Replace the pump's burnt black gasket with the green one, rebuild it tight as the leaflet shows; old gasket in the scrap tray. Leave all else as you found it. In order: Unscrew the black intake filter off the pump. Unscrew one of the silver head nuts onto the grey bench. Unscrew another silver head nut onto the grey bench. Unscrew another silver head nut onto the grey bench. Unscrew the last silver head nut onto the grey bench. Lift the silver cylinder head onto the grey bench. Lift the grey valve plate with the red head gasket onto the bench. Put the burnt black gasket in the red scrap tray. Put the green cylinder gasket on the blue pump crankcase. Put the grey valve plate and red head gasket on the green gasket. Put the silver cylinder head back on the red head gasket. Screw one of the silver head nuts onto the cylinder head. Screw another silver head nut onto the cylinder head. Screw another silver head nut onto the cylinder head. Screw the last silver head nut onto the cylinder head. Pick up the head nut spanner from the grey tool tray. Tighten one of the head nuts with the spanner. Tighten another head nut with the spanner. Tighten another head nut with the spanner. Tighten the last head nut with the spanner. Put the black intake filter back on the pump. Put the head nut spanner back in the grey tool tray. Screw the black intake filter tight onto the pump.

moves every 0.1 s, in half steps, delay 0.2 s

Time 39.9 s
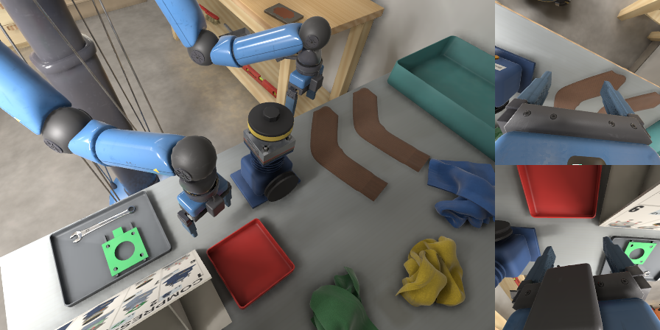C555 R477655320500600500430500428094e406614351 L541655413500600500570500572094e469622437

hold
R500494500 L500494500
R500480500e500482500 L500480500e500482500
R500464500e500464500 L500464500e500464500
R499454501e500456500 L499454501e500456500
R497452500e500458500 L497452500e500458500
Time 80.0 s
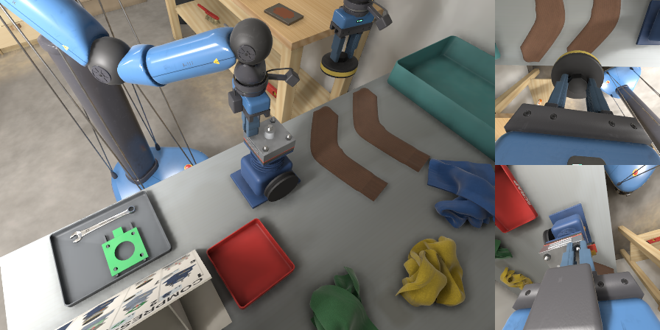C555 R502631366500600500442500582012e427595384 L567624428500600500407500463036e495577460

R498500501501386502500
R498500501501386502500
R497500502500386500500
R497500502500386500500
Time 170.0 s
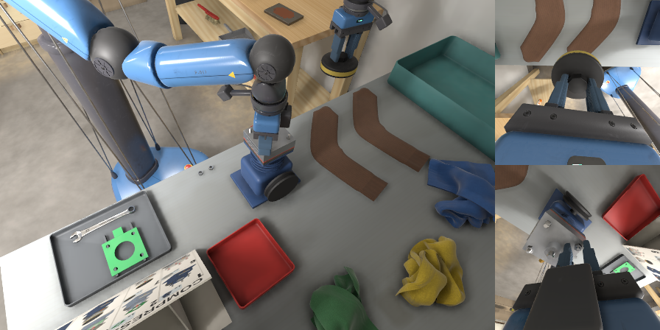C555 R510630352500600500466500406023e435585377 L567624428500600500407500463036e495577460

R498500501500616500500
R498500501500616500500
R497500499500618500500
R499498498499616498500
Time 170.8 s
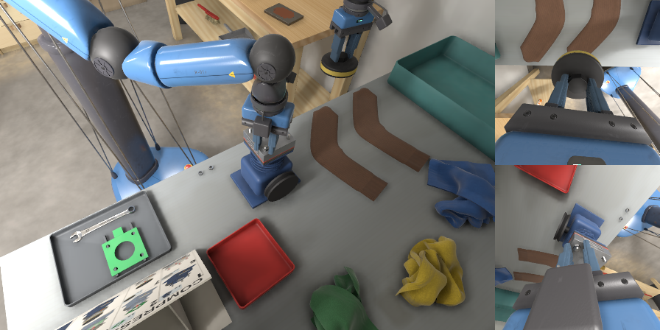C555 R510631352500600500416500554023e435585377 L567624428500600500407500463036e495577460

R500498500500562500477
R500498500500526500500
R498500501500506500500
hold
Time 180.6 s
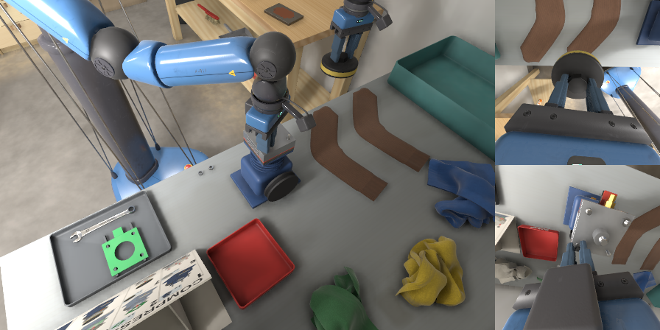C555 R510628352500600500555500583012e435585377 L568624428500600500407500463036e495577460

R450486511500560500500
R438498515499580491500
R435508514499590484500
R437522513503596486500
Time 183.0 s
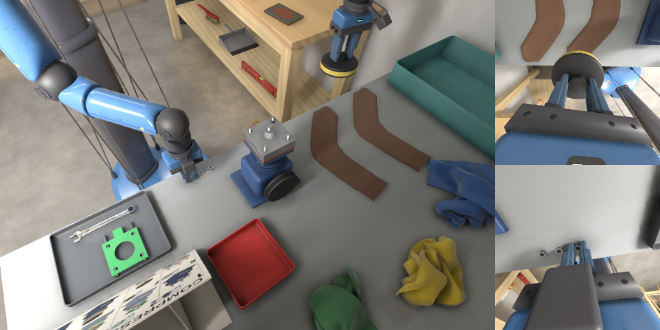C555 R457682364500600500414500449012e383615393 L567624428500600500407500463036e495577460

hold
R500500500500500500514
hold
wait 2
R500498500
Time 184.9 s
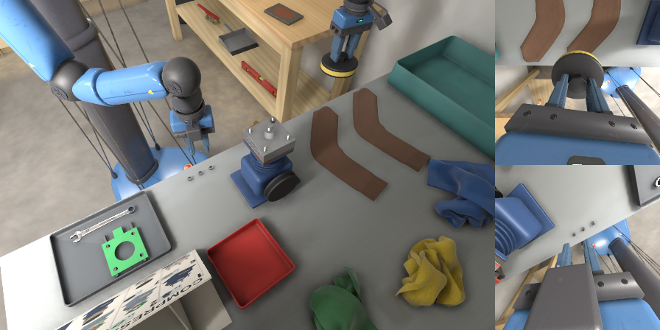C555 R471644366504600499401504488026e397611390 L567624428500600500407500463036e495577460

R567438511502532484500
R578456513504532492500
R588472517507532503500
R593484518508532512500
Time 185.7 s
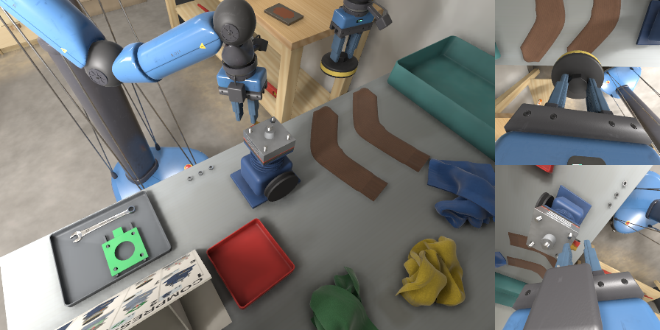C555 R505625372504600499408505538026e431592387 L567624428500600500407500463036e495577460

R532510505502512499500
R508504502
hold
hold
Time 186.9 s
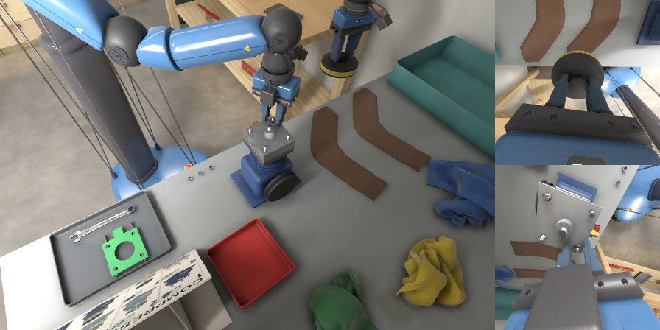C555 R516631374500600500413500549026e437586387 L567624428500600500407500463036e495577460

hold
hold
hold
hold
hold
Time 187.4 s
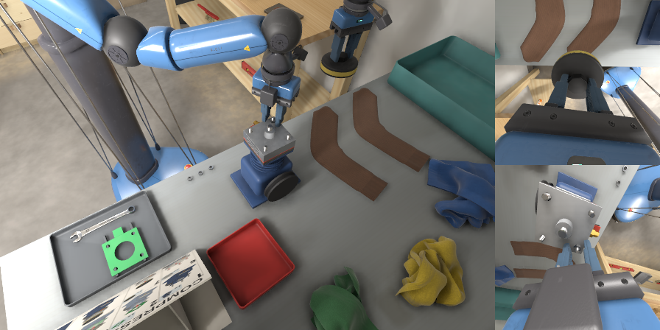C555 R516631374500600500413500549013e438585387 L567624428500600500407500463036e495577460

hold
hold
R497498502498452501500
R497498502498404501500
R497498502500390500500
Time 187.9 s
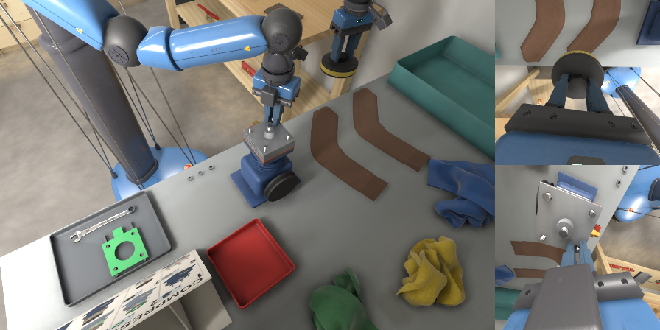C555 R516631374500600500407500536012e438585387 L567624428500600500407500463036e495577460

R496498501500388500500
R496498501500388500500
R496498501501388502500
R496498501499388503500
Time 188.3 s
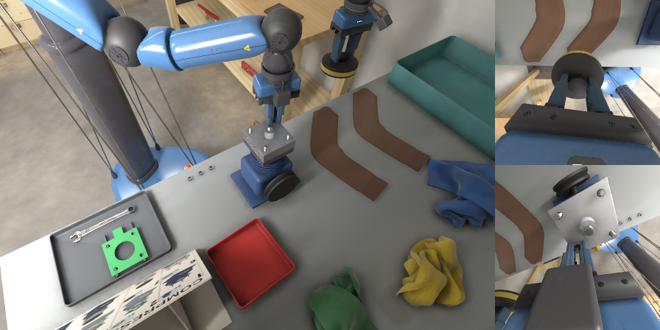C555 R516631374501600500412501453012e437586387 L568624428500600500407500463036e495577460

R496498501498388501500
R496498501500388500500
R496498501500388500500
R496498501498388501500
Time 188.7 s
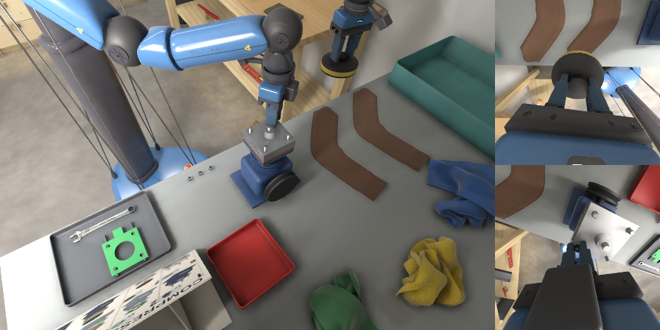C555 R516631374501600500477500403012e438585387 L568624429500600500407500463036e495577460

R496498501498388501500
R496498501498386501500
R494498499498388501500
R494498499498388501500
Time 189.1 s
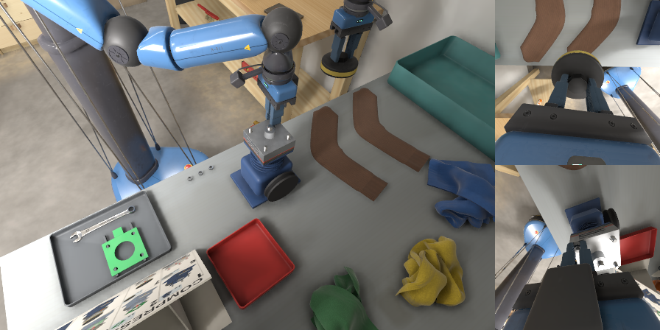C555 R516631374501600500559499419012e437585387 L568624428500600500407500463036e495577460

R494498499498388501500
R494498499498388501500
R496498498498388501500
R496498498498388501500
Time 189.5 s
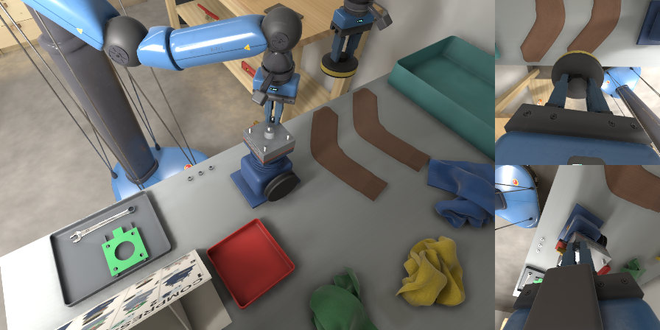C555 R516631374501600500600499492012e437586387 L568624429500600500407500463036e495577460

R497498499498388501500
R497498499500388500500
R497498499501396502500
R497498499498436501500
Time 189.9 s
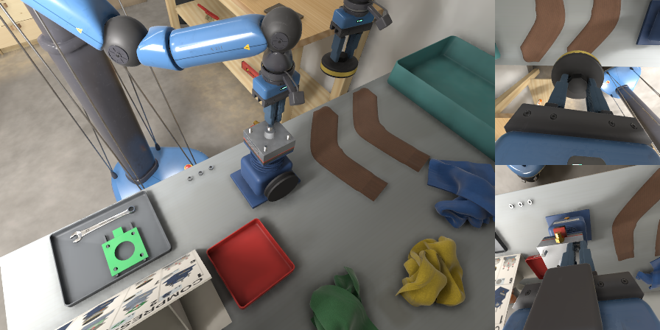C555 R516631374501600500571500571012e437586387 L567624428500600500407500463036e495577460

hold
R497498499500498500500
hold
R497498499500500500511
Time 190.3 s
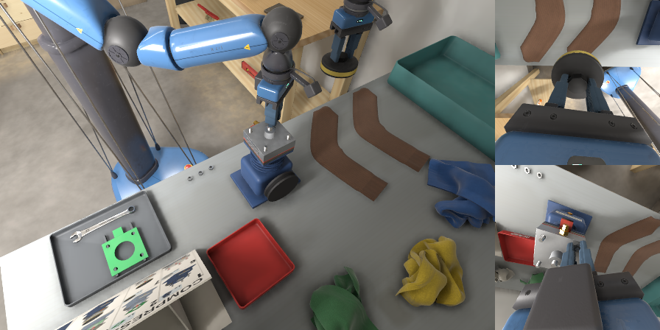C555 R516631374500600500548500588012e438585387 L567624429500600500407500463036e495577460

hold
hold
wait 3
R500500500500508500500
R500500500500550500500
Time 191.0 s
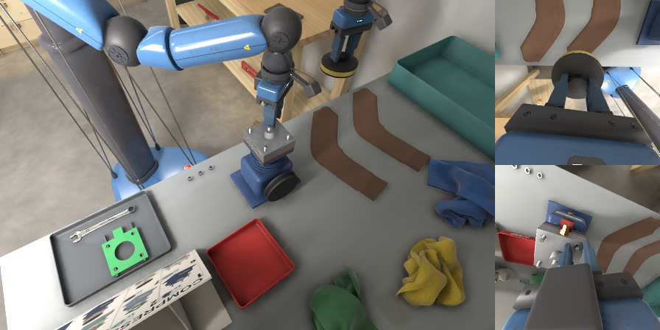C555 R516631374500600500548500588023e437585387 L567624428500600500407500463036e495577460

R500500500500594500500
R498498501500612500500
R498498501500616500500
R500498500500618500500
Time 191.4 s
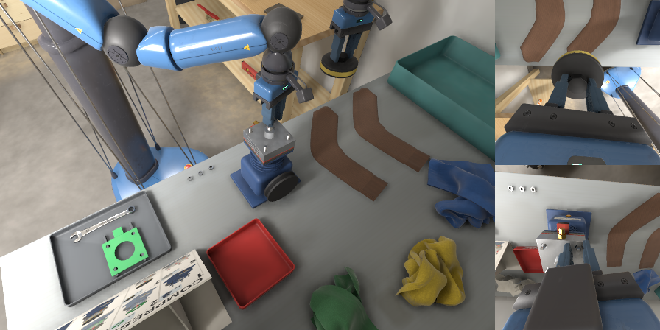C555 R516631374500600500584500555023e438585387 L567624428500600500407500463036e495577460

R500500500500616500500
R500500500502616499500
R498500501500616500500
R498498501500616500500
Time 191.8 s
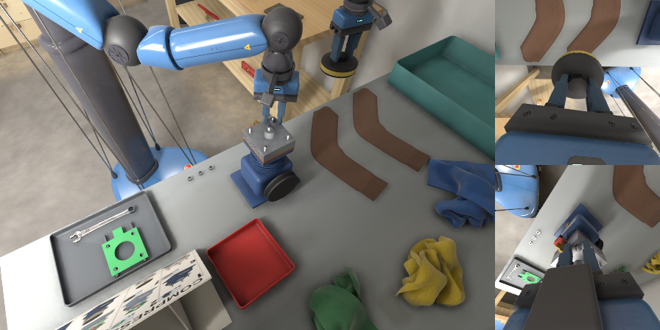C555 R516631374500600500595500469023e438585387 L567624428500600500407500463036e495577460

R500498500500616500500
R499500498500616500500
R498498501500616500500
R498498501500618500500
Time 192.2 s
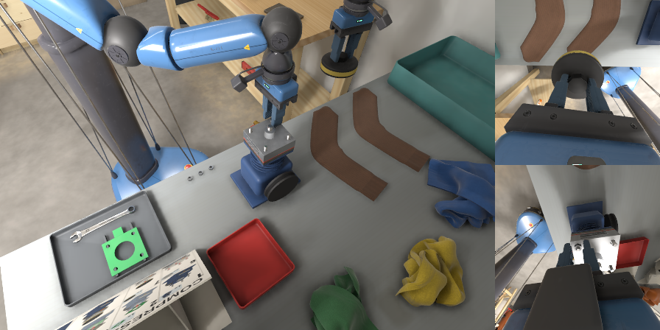C555 R516631374500600500535500406023e438585387 L567624428500600500407500463036e495577460

R500500500500616500500
R500500500502616499500
R500498500502616499500
R498498501500616500500
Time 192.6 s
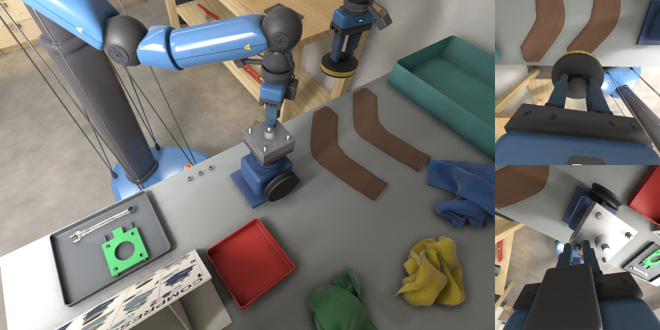C555 R516631374500600500448500414023e438585387 L567624428500600500407500463036e495577460

R498498501500616500500
R498500501500616500500
R499500498500616500500
R500500500500616500500
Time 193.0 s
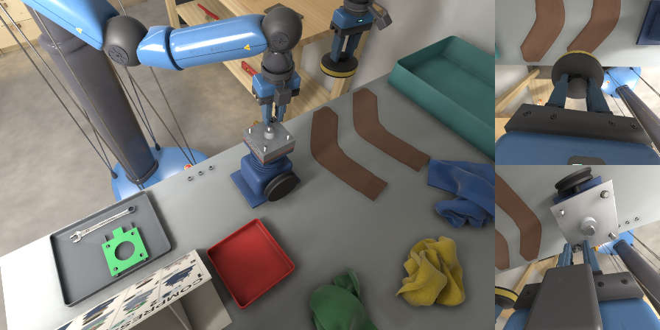C555 R516631374500600500401500487023e438585387 L567624428500600500407500463036e495577460

R500498500500614500500
R498498501500600500500
R498498501500580500477
R500500500499546498500
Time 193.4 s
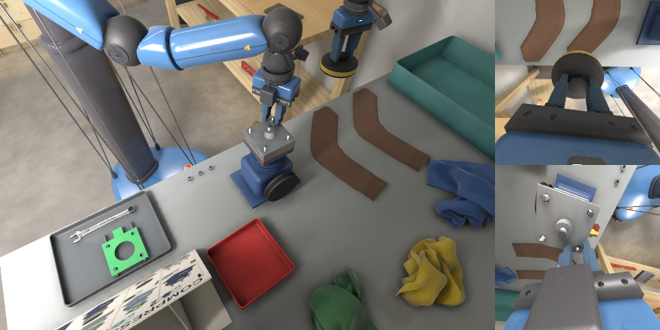C555 R516631374500600500426500568023e438585387 L567624428500600500407500463036e495577460

hold
hold
R498500501500492500500
R498500501500452500500
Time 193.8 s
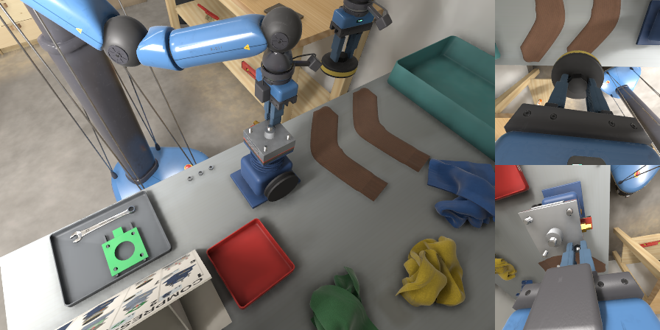C555 R516631374501600500449501586012e438585387 L567624428500600500407500463036e495577460

R498500501500408500500
R498500501500390500500
R498500501500388500500
R497498502498386501500
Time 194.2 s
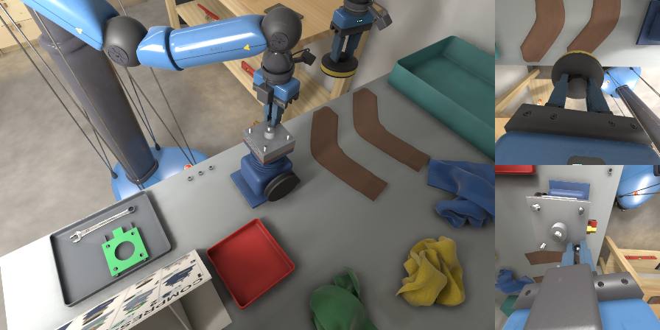C555 R516631374501600500415501553012e437585387 L567624428500600500407500463036e495577460

R497498502498386501500
R497498502501388502500
R497498502501388502500
R496498501498386501500
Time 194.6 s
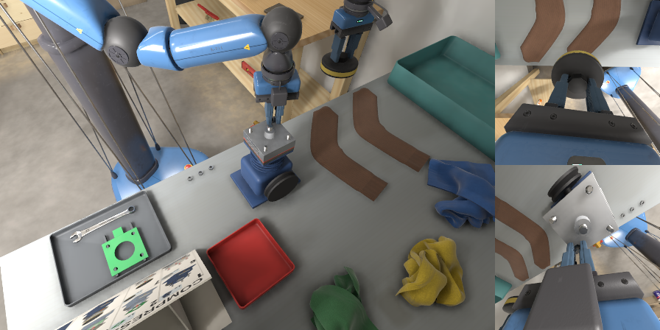C555 R516631374501600500405501469012e438585387 L568624428500600500407500463036e495577460

R496498501498386501500
R496498501499388503500
R496498501501388502500
R496498501500386500500
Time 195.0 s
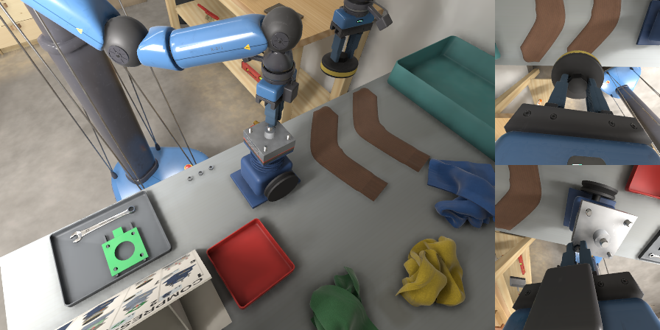C555 R516631374501600500463500407012e438585387 L568624429500600500407500463036e495577460

R496498501498386501500
R494498499498388501500
R494498499498388501500
R494498499498388501500
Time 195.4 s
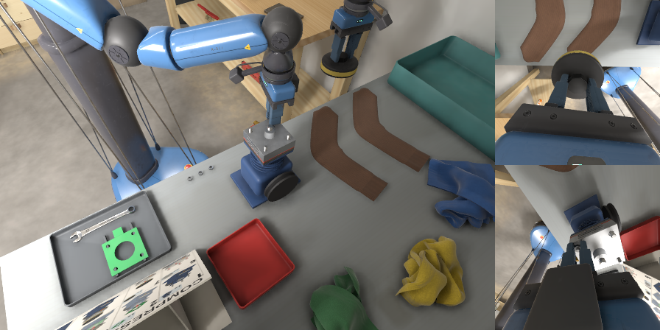C555 R516631374501600500547500412012e438585387 L568624429500600500407500463036e495577460

R494498499498386501500
R494498499500386500500
R496498498500388500500
R496498498498388501500
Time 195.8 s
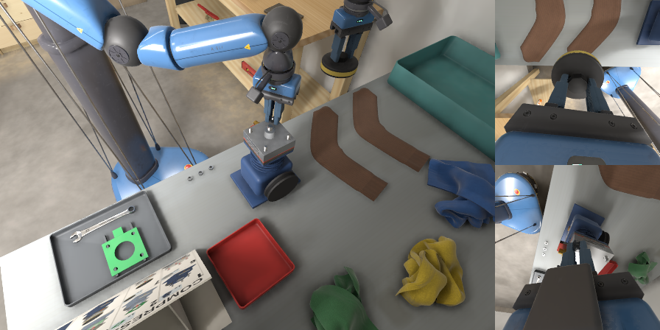C555 R516631374501600500598499480012e438585387 L568624429500600500407500463036e495577460

R496498498498386501500
R496498498498386501500
R496498498500396500500
R497498499500436500500
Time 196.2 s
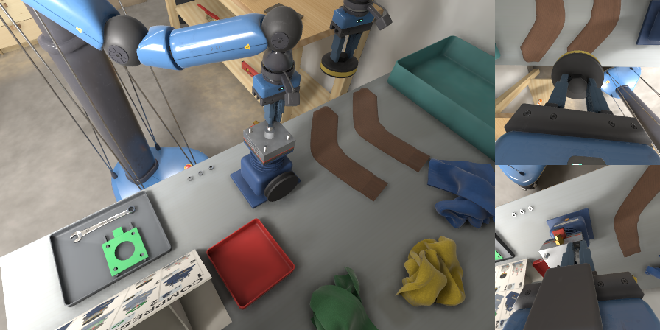C555 R516631374500600500578500562012e438585387 L567624429500600500407500463036e495577460

R497498499500478500500
hold
hold
R497498499500502500511
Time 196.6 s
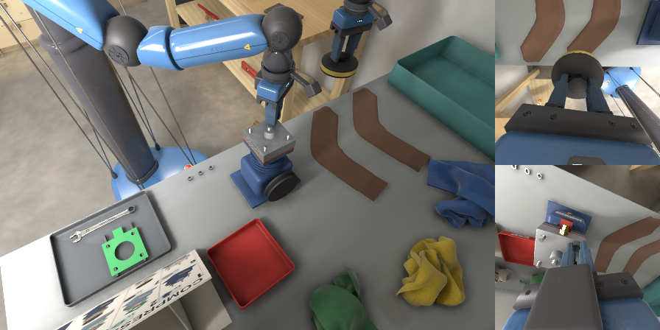C555 R516631374500600500548500588012e438585387 L567624428500600500407500463036e495577460

hold
hold
hold
R500500500500508500500
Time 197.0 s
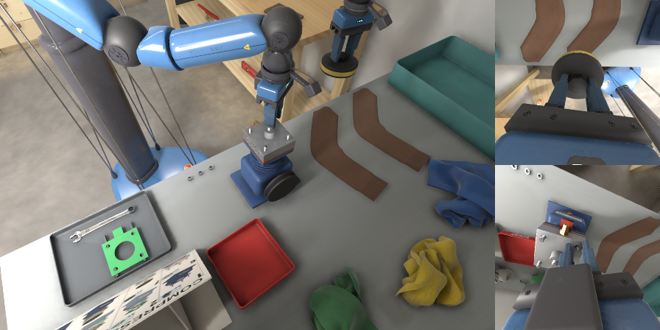C555 R516631374500600500549500587023e437585387 L567624428500600500407500463036e495577460

R500500500500550500500
R500500500500594500500
R500498500500612500500
R500498500500616500500
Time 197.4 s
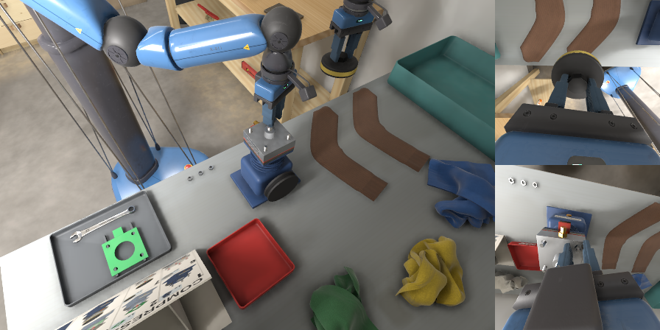C555 R516631374500600500577500563023e437585387 L567624428500600500407500463036e495577460

R498498501500616500500
R498500501500616500500
R500500500500616500500
R500500500500616500500
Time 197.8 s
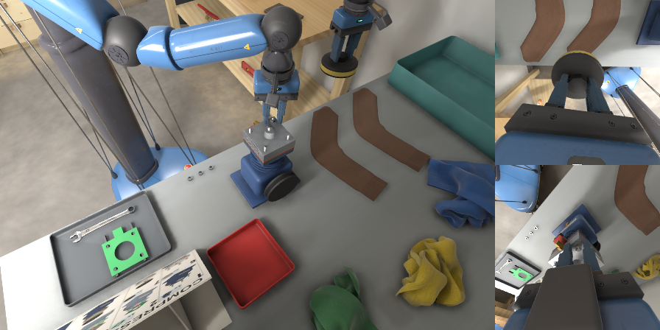C555 R516631374500600500598500479023e438585387 L567624428500600500407500463036e495577460

R500498500500616500500
R498498501500616500500
R498498501500616500500
R497500499502616499500
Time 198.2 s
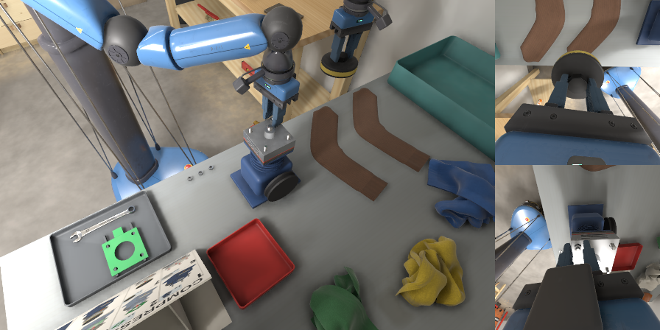C555 R516631374500600500545500411023e438585387 L567624428500600500407500463036e495577460

R499500498502616499500
R500500500500616500500
R500498500500616500500
R498498501500618500500
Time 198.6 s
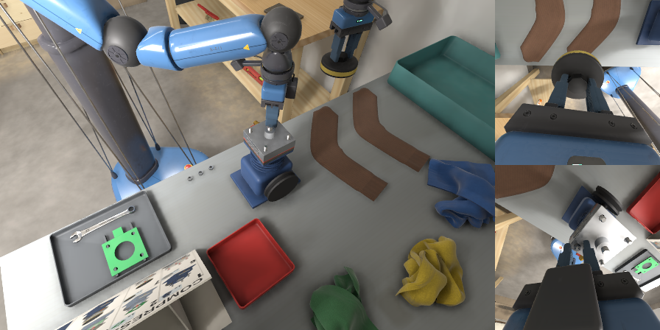C555 R516631374500600500458500409023e438585387 L567624428500600500407500463036e495577460

R498498501500618500500
R500500500500616500500
R500500500502616499500
R498498501502616499500
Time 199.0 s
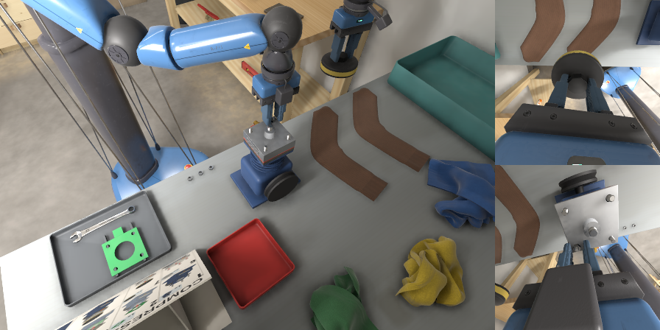C555 R516631374500600500403500476023e438585387 L567624429500600500407500463036e495577460

R498498501500616500500
R500500500500614500500
R500500500500600500500
R500498500500578500477
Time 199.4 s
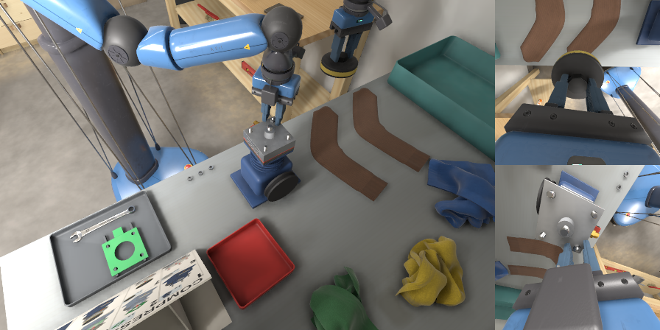C555 R516631374500600500421500561023e438585387 L567624428500600500407500463036e495577460

R498498501500544500500
R497500499500514500500
hold
R500498500
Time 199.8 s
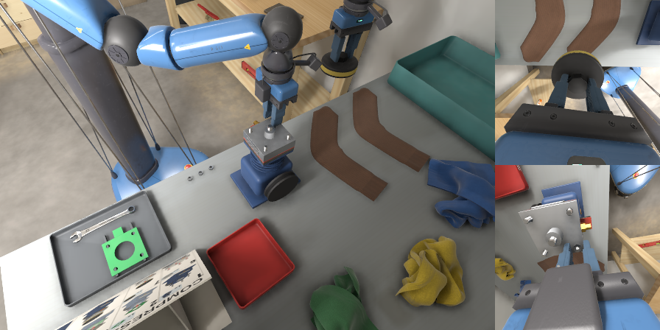C555 R516631374500600500449500586016e438585387 L567624428500600500407500463036e495577460

hold
R498498501500492500500
R498498501500452500500
R498498501500408500500
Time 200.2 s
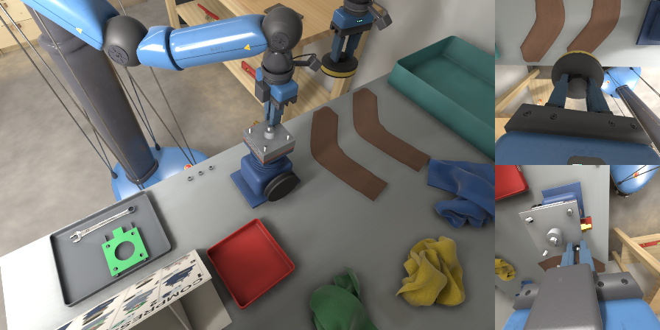C555 R516631374500600500447500585012e438585387 L567624428500600500407500463036e495577460

R498498501500390500500
R498498501500388500500
R497498502500388500500
R497498502500386500500
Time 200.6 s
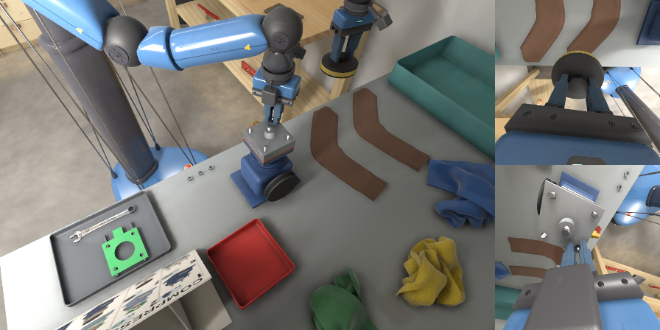C555 R516631374500600500403500523012e438585387 L568624428500600500407500463036e495577460

R497498502500386500500
R495498503500388500500
R495498503500388500500
R495498503498386501500
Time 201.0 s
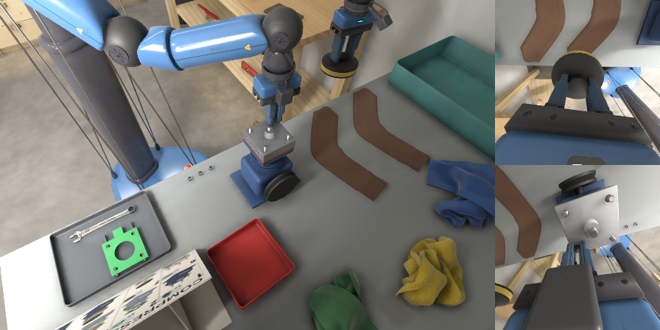C555 R516631374501600500420501440012e438585387 L568624428500600500407500463036e495577460

R494498502499386503500
R494498502499388503500
R494498502498388501500
R493498500498386501500
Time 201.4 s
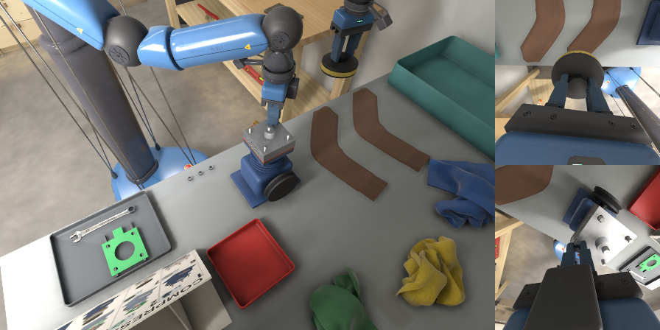C555 R516631374501600500494500400012e438585387 L568624429500600500407500463036e495577460

R493498500499386503500
R494498499499388503500
R494498499498388501500
R494498499500386500500
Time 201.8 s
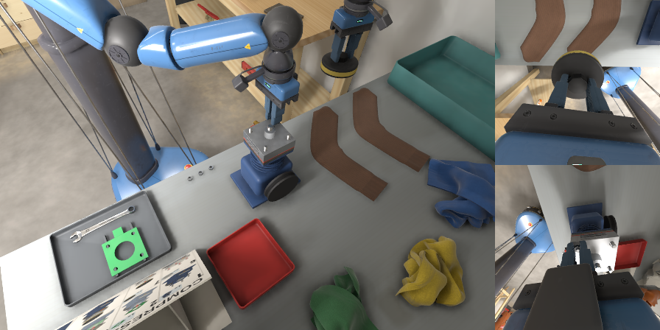C555 R516631374500600500573500432012e438585387 L568624429500600500407500463036e495577460

R494498499498386501500
R496498498498388501500
R496498498498388501500
R496498498500388500500
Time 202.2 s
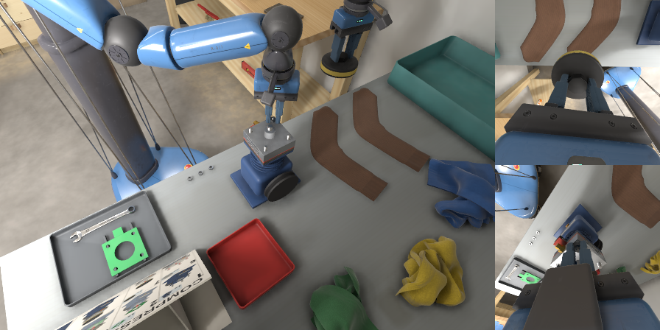C555 R516631374500600500599500512012e438585387 L567624429500600500407500463036e495577460

R498498497500388500500
R498498497500394500500
R498498497500434500500
R499498498
